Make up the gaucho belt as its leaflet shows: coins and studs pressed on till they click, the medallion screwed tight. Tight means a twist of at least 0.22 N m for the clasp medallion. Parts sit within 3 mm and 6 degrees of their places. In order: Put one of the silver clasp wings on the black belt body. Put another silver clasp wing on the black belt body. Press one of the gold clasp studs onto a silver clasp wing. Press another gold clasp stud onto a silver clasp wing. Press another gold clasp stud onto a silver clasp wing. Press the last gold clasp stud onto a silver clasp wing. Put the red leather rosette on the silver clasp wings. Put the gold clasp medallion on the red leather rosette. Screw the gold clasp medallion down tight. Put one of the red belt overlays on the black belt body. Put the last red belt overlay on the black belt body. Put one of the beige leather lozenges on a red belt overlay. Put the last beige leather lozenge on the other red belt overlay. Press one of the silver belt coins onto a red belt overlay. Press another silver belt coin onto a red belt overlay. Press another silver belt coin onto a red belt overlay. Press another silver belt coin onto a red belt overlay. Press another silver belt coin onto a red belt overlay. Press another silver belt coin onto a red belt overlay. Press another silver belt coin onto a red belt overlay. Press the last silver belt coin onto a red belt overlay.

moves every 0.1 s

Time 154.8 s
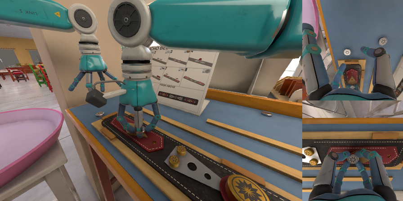C522 R491542301500600500491500600024t500482624i520500622m500520623r481500623e561491281 L448529338500600500494500600054t500534623i597500608m500466623r404500608e389472298

R500502499
Ri497501499r504501499
hold
hold
R500492499t500502499i499501499m500497499r502501499
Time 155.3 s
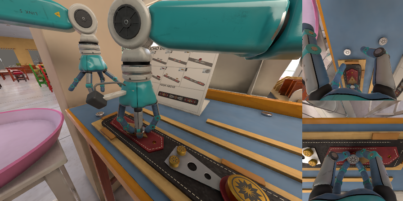C522 R491542301500600500491500600024t500482624i520500622m500520623r481500623e561491281 L448529338500600500494500600054t500534623i597500608m500466623r404500608e389472298

R500484498t500499500i499500500m500499500r500500499
R501479499t500498500i502500500m500501500r498500500
R504480500t500490500i509500501m500509500r490500501
R513487500t500486500i514500501m500513500r487500501
